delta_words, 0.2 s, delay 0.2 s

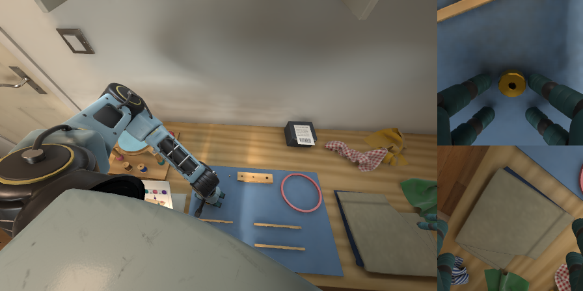R 541 436 5, 0 100 1, -52 -1 85, 112, tips 19 -66 131, 19 66 131, -19 66 131, -19 -66 131. L -35 694 189, 3 100 8, -92 0 40, 33, tips 19 24 131, 19 -25 131, -19 -23 131, -19 24 131. Base. Head 29 57. Camera 718, 0 84 54, 100 0 0

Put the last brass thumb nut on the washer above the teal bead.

R right 0 tipaway 0i500500500m500500500r500500500 L down 1 away 1 close 26t500493499i500511498m500511498r500489498 B500500500 E500499
